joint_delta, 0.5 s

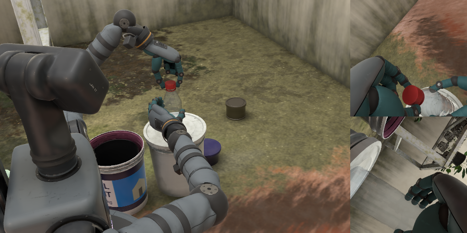R joints 79 -21 -94 68 2 -1 -9, 360 401 338, 62 78 -9, -79 62 -1, 51, tips 15 14 125, 20 80 126, 4 80 126, -12 80 121, -27 78 109. L joints 6 88 36 96 99 -94 -7, 365 410 426, 1 0 -100, -96 28 -1, 15, tips 15 -27 124, 15 -69 125, 7 -45 64, -10 -42 58, -22 -42 52. Torso joints 5. Camera 132 -583 927, 20 83 -52, 95 -28 -9

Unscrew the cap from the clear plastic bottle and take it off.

R499500500499500501500485t501520497i500489499m500494499r500497500l500500500 L508493508609355465797485t500495498i501506499m500500500r500500500l500500500
